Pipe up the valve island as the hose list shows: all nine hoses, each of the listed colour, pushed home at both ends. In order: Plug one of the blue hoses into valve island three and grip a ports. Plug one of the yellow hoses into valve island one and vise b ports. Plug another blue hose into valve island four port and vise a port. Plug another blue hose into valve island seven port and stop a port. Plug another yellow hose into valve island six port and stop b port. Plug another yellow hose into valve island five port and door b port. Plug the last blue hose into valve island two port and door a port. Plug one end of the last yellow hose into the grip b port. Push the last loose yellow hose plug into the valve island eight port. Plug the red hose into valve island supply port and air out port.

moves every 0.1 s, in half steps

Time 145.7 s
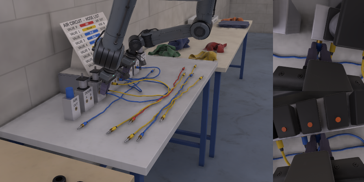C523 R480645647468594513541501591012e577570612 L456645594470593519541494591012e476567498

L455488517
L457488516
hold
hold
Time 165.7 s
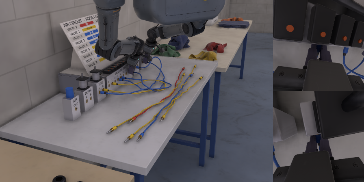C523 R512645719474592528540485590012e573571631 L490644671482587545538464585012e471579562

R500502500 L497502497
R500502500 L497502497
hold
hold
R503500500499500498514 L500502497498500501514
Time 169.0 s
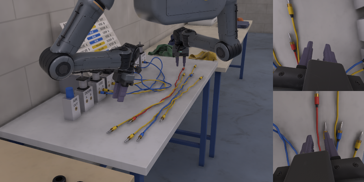C523 R567642685509594534597499477029e606591587 L477637550472595487439493579029e432574495

R533532480497530503500 L489524392490470498500
R520524486500520503500 L491526398493472498500
R509512492500508500500 L492528405493474498500
R502502499500502500500 L493530420493478498500
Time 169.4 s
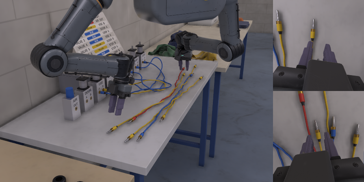C523 R571646682512594532594500465029e608590585 L475643528478595476423498564029e431567481

R500498503 L496526441494484499500
L495518463497490500500
L497508484
hold
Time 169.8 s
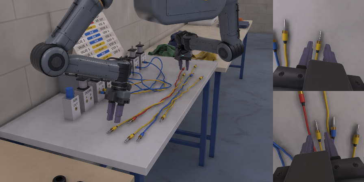C523 R571646682511594532594501465029e608590585 L475646521480594473419500559029e433565474

hold
hold
R499516498500498500497 L502514506
R497532497 L503528513497500500500
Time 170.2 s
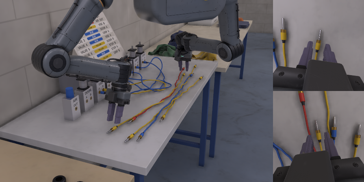C523 R570648682511594532594500466029e608591585 L475648522480594473419500559029e434565474

R499536496499498498500 L503534510
R499534498 L503534503
R499528498500498500500 L500528500
R499520498 L500520500
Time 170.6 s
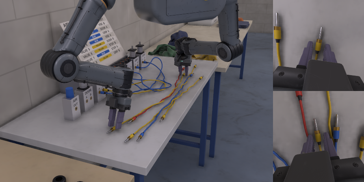C523 R570655682511594532594500467026e607591586 L475655523480594472419500559029e441570474

R502510499 L500510500
hold
hold
R500500500500500500474 L500500500500500500471
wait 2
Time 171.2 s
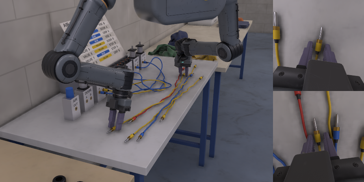C523 R570656682511594532594500467026e607591585 L475656523480594472419500559029e442570473

hold
hold
hold
hold
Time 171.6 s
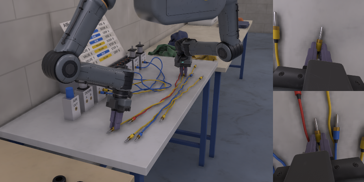C523 R570656682511594532594500467013e607591585 L475656523480594472419500559013e442570473

hold
hold
hold
R498480501500498500500 L500476503500504500500
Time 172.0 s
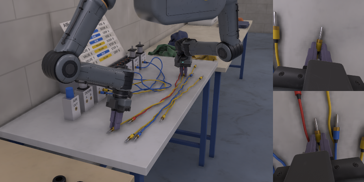C523 R570656682511594532594500467013e607591585 L475656523480594472419500559013e442570473

R497458503502494499500 L500452510503508500500
R492448509500482497500 L504438533506514501500
R490446516502470496500 L513434557506522501500
R485448526502466496500 L520440580507530502500
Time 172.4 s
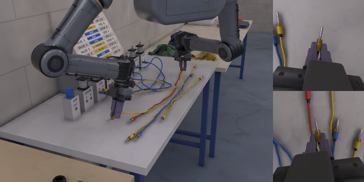C523 R569645683509593534598498480013e608591585 L476643530476595478427497568013e430567482

R477454532502466496500 L524452597510532502500
R473462536501466494500 L524464605510532502500
R471468540502464493500 L526470606510534502500
R469474541503464495500 L528476609510534502500
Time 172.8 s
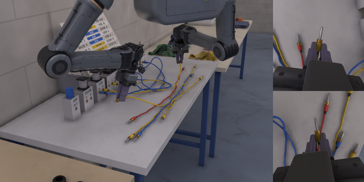C523 R563636691503593537600494507013e603591590 L482634552470595492446491584013e431574498

R468476542502466496500 L527478610510534502500
R466480544502466496500 L527482610510534502500
R466482547502466496500 L524486610510532502500
R465488545502464496500 L525488612511532501500
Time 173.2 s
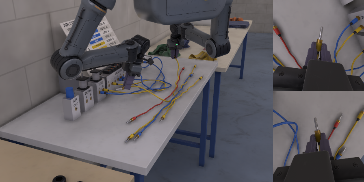C523 R556632701496592538594490533013e595590599 L487630577468594506470483594013e438581514

R465490545502464496500 L524492613511534501500
R465492545503466495500 L521496613510534502500
R466494547503466495500 L519500614510534502500
R466500547502464496500 L518506612511534501500
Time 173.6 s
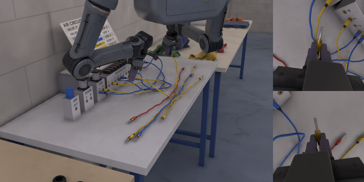C523 R548630711489592538581486557013e590586609 L492629602470593521495476597013e445584527

R466506547502464496500e488472557 L514512611511534501500
R466510544503466495500 L511518610511534501500
R469514544503466495500 L509522612511534501500
R468520542502464496500 L506526604510532502500
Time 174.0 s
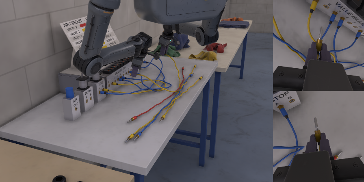C523 R540633721483592536562482576013e587580622 L495633627476590535521469593013e453586536

R471524540502466496500 L501528592510528502500
R476524533502470496500 L500526572508524501500
R481522524502474496500 L500520550506518501500
R490512513 L499512524
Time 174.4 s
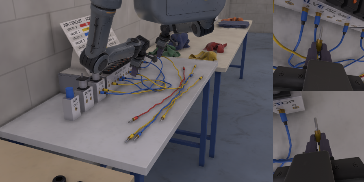C523 R534638729478592532542479588013e584571633 L495638644481588544538465586013e458585542

R497504505500496500500 L499504506502502499500
L500502497
hold
hold
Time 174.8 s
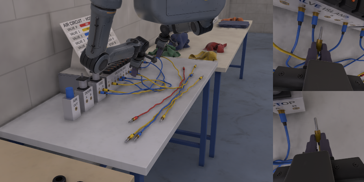C523 R534638729477592532540479589013e583570634 L495639644482588545538464585013e458585542

hold
R494502487 L504500515
R487504475 L511502532
R479510465 L518506547
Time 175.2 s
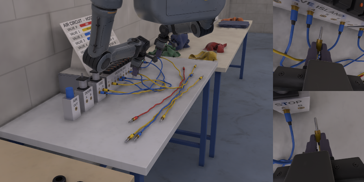C523 R532639726477592532540479589013e584572632 L497639649482588545538464585013e460585545

R473514465 L519510554
R472522479 L508520548
R475528498 L494528536
R477520506 L482522522
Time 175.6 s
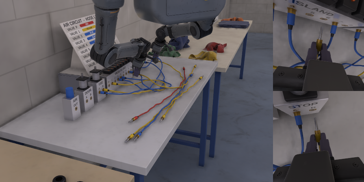C523 R526644722477592531540480589013e582574629 L498644658482588544538465585013e466583554

R478508508 L477510514
R481502508 L478504508
R482500507 L481500508
R484498508 L484498508
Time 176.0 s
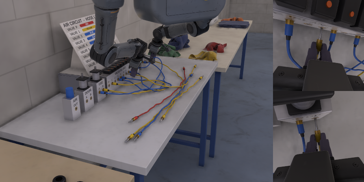C523 R522645724477592532540479589013e578571632 L493645661482588545538464585013e466582554

R484498508 L482498507
R482498507 L482500507
R482496507501500502500 L482498507500498503500
R481496508503500503500 L478498508
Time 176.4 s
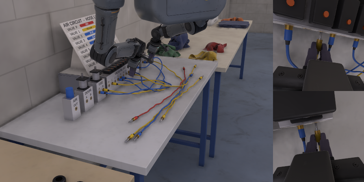C523 R520645725477592532540479589013e575568634 L491645661482588544539465585013e466582555

R476496512 L473498512
R473494512503500503500 L471498511
R475492510 L472496510503496503500
R469490513504498507500 L466494513
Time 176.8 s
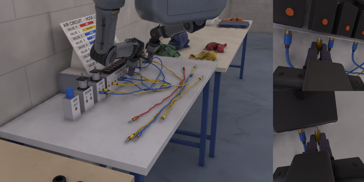C523 R518645725477592532541479589013e573566635 L490645662483588545538464585013e465582555

R465488514 L460494515502496506500
R460486518 L456494516e482490510
R454486520506498508500 L451492520
R450486521 L456492516
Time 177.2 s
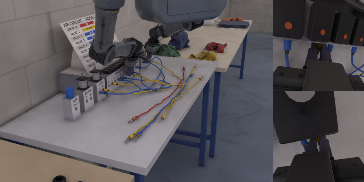C523 R516645727477592532540479589013e570564637 L487645663483588545539465585013e464581556

R459488516 L456492516
R460486515 L454492517502494506500
hold
hold
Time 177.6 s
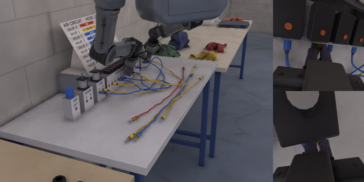C523 R516645727477592532540479589013e569563637 L487645663483588544539465585013e464581556

hold
R479494509501500504500 L475496510503496503500
R494498502500500500500 L493500504501500502500
R504500499500500500500 L503500497
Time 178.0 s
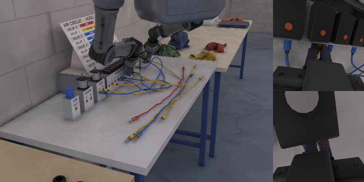C523 R516645727477592532540479589013e570564637 L487645663483588545539464585013e464581556

R509500495500500500500 L509500495
R509500495 L511500494
L508500494
R503500497 L505500496
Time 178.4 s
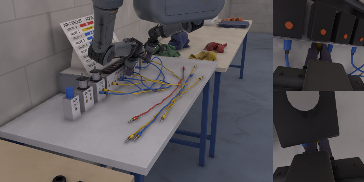C523 R516645727477592532540479589013e572566636 L487645663482587545539464585013e464581555

R500500500 L499500498
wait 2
L502500499
hold
R504500499500500500514 L502500499500500500514
hold
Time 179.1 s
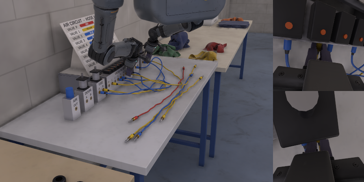C523 R516645727477592532540479589013e571565636 L487645663482588545539464585013e464581555

hold
hold
R502502499
hold
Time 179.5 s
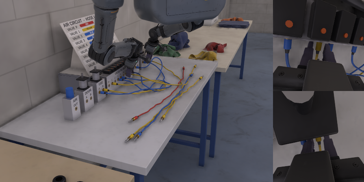C523 R516645726477592532540479589027e572565636 L488645663482588545539464585027e464581555

R499496498 L500496500
R503480495 L504480492
R511466488500502500500 L507464481
R528456474498512501500 L517456458497496500500
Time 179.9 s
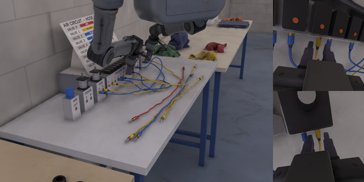C523 R518639725478592532542479588027e574568634 L489639660482588545538464585027e463582553

R548454460498520501500 L524454436497494500500
R569464448500528503500 L535464417497492500500
R578478443501534504500 L539478406496492501500
R581488441498534504500 L540488401496492501500
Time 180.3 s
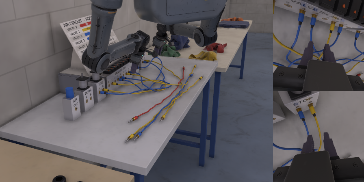C523 R533632713483591537561480577027e586581619 L496632641480589542534466588027e459585543

R582492442498534504503 L540494401496490498503
R582498442501536504500 L539500403496490498500
R584502441500536503500 L540504401496490501500
R582504442498536504500 L540504401496490501500
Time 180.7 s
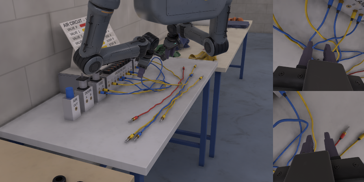C523 R551631700491591540580483558030e595589601 L505632619477590538527468591030e452585538

R581502444499536506500 L540504401496490501500e476492496
R582504442500534503500 L539506400496492501500e483494498
R584506441500534503500 L540508401494492499500e488494505
R582506442500536503500 L538510408494490499500e495494509
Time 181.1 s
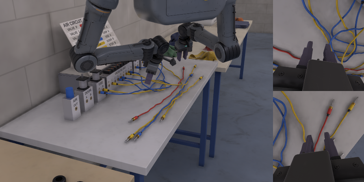C523 R569632687498591542593486534030e604591585 L514633598475591533521471593030e447583538

R581508441500534503500 L535510417497492500500e500496510
R577508446500532503500 L526508437497494500500
R568510451498530504500 L518508456497496500500
R552508462500524503500 L509506477
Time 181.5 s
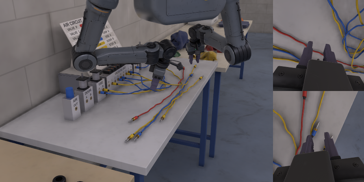C523 R586634676506591540599489511030e611590570 L519635585474591531517473595030e448582540

R537506472501516502500
R520502486500508500500
hold
hold
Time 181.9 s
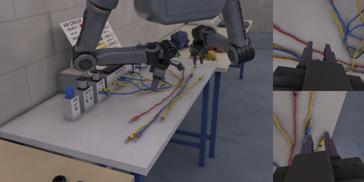C523 R589634673508591540599489506030e613589565 L519635585474591531517473595030e448582540

hold
L500498500
R500490500e496490498 L500488500e501490502
R500474500e496474498 L500474500e501472502
R498462501e500460500 L500462500e501462502
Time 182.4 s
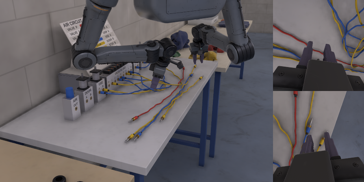C523 R589632673508591540599489506030e613586565 L519632585474591531517473595030e448579540

R500460500e501458502 L500460500e501458502
R500466500e503462500 L500466500e503464500
R500482500e502478499 L500482500e503480500
Re500494500
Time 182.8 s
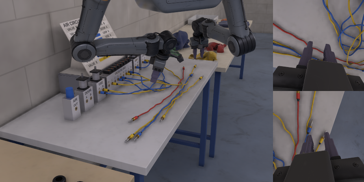C523 R589625673508591540599489506030e613579565 L519625585474591531517473595030e448572540

hold
hold
hold
B499500505
B496499515
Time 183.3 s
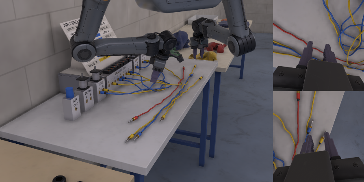C523 R589625673508591540599489506030e613579566 L519625585474591531517473595030e448572539

B493497527
B491496540
B488496551
B486495560
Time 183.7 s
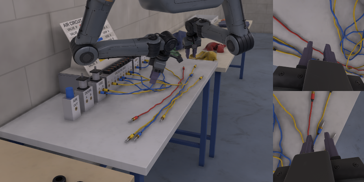C523 R576625676503591541598489518030e612579571 L517625579471592528506473596030e451572526

B484494567
B483493572
B483493574
B483493574
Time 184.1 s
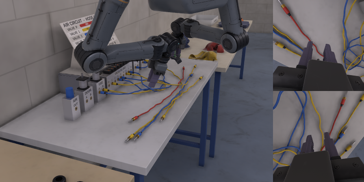C523 R551625675494591541592489538030e610579581 L515625568465592521485473595030e462572502

B483493571
B484494566
B486495559
B488496550
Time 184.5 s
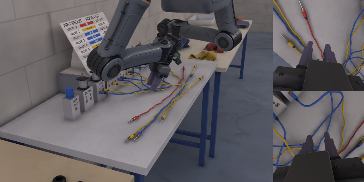C523 R529625670486591538582489556030e605579590 L515625558462592513466473590030e477572482

B491496540
B494497527
B497499514
hold
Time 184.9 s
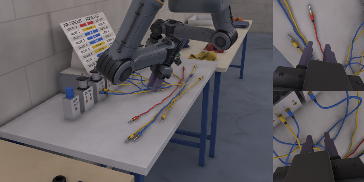C523 R520625666483591537576489563030e603579594 L516625554461592510458473586030e484572475

hold
hold
hold
hold
hold
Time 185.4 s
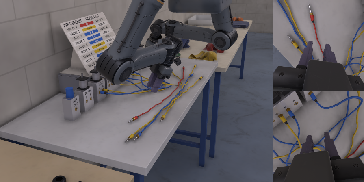C523 R519625666482591537577489563030e602579593 L515625554461591510458473586030e484572475

Re507498512
Re511494525
Re512492531
Re510492533
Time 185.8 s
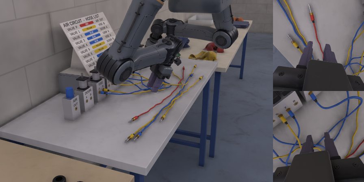C523 R519625666483591537577489563030e605578598 L515625554461592510458473586030e484572475

Re508492536
Re506490538
Re506488542
Re507486544
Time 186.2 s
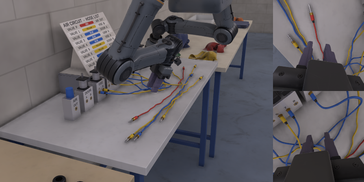C523 R519625666483591537577489563030e607575608 L515625554461591510458473586030e484572475

hold
hold
hold
hold
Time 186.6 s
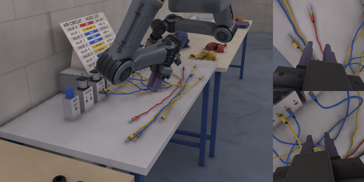C523 R519625666482591537577489563030e608574611 L515625553461591510458473586030e484572475

hold
R519504513500506500500e508496504 L508512494496488496500
R538508528498514502500e516494501 L515526487492474494500
R561506547498520502500e517496487 L525532487492468492500
